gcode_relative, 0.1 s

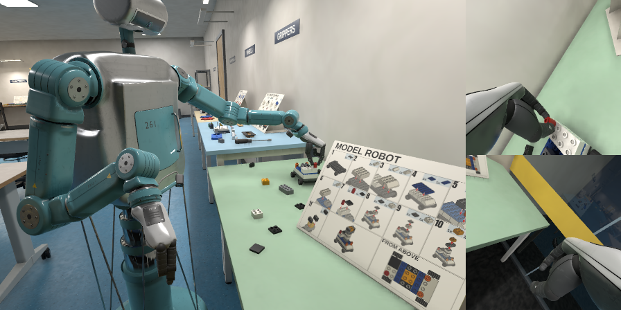R 344 -328 102, 0 0 -100, 71 -70 0, 15, tips 15 26 124, 15 68 125, 7 44 74. L 591 461 101, 3 1 -100, -100 -8 -3, 3, tips 15 -33 124, 16 -57 125, 6 -44 63. Base. Camera 629 -700 458, -33 91 -27, 94 33 -4

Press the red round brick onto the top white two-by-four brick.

T1 G91 G1 X0.0 Y0.0 Z0.0 A0.0 B0.0 C0.0 S14.1
T2 G91 G1 X0.0 Y0.4 Z-0.5 A0.0 B0.0 C0.0 S0.0
